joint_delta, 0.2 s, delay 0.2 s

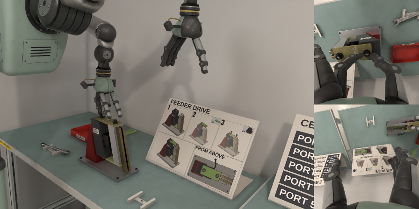R joints -12 127 23 124 -74 33 50, 405 -373 471, 0 0 -100, 0 100 0, 126, tips 0 -75 145, 23 74 147, 0 74 147, -23 74 147. L joints 88 9 -102 117 -79 -5 99, 344 -15 232, -4 -1 -100, 14 99 -2, 16, tips 0 18 145, 23 -103 129, 0 -16 147, -23 -102 129. Torso joints 858. Base. Camera -307 -938 598, 70 66 -28, 70 -71 6

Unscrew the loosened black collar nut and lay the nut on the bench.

L517489485498511511227501t500501500i500500500m500500500r500500500
